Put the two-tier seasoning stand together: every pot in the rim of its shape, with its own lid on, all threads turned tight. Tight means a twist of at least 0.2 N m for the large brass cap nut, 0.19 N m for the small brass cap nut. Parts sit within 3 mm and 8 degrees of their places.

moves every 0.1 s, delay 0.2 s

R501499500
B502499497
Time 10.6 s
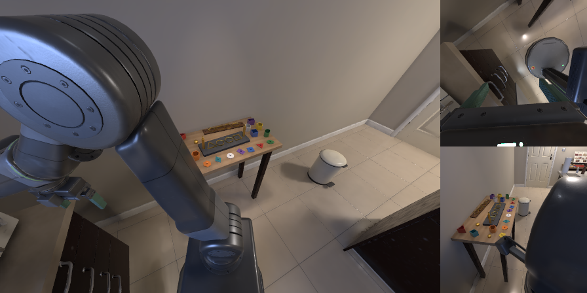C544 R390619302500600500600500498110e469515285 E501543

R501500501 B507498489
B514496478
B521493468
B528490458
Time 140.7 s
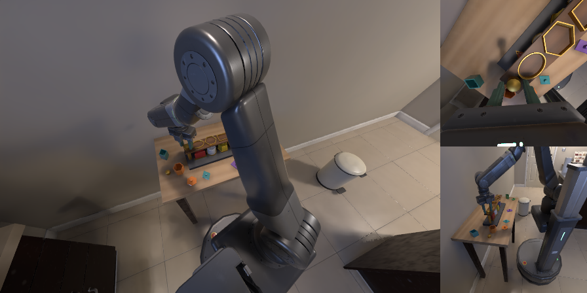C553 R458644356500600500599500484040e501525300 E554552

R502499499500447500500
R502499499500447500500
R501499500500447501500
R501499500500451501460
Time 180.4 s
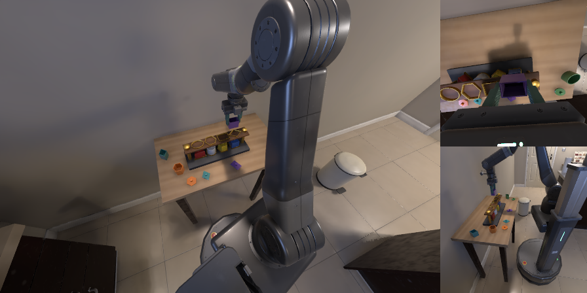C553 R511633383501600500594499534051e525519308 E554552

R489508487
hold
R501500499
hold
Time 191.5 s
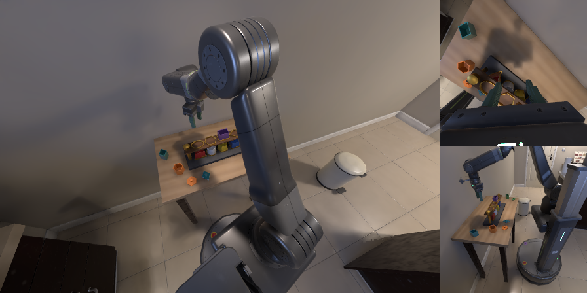C553 R466633383500600499538500593053e503529312 E554552

R454531478500498500500
R454531478
R454532478500499501500
R454531478500499501500
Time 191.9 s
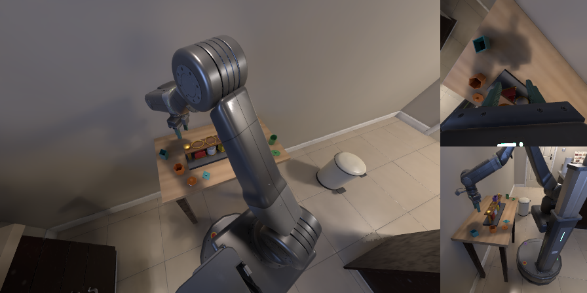C553 R446646374501600500536500593053e490537311 E554552

R456529479
R463523483500499501500
R473516487500499501500
R486508493
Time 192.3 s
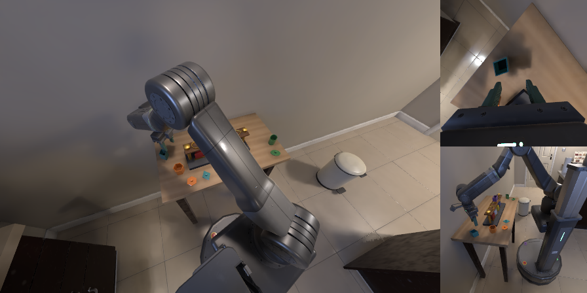C553 R427659365501600500535500594053e477547309 E554552

hold
hold
hold
hold
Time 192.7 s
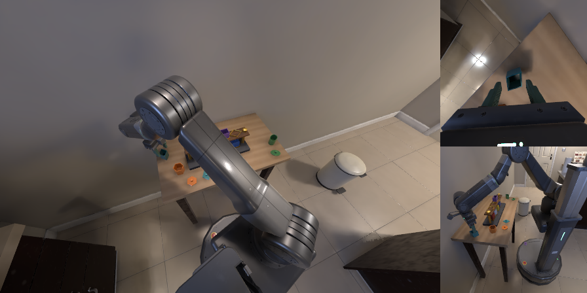C553 R421663362500600500534500594053e475550309 E554552

hold
R501498500
hold
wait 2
R501505500
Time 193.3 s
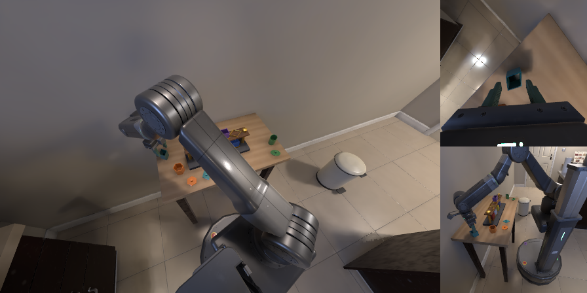C553 R421662362500600500534500594053e475549309 E554552

R501512501
R501516501
R502515500
R502512500
R501507500
